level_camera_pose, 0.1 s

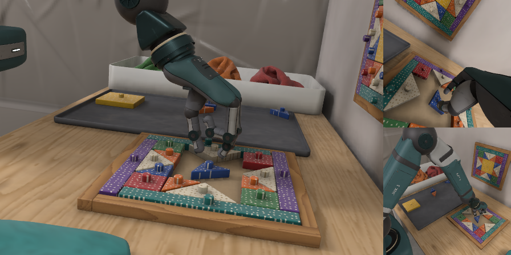R 48 189 551, 5 100 6, 90 -2 -43, 11, tips 15 28 124, 15 65 125, 7 44 75. Base. Camera 1033, 3 28 96, 100 -9 0
R512547388505600506590498457011t500500500i500500500m500500500 B500500500

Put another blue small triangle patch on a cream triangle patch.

R512548388505600506590498457011
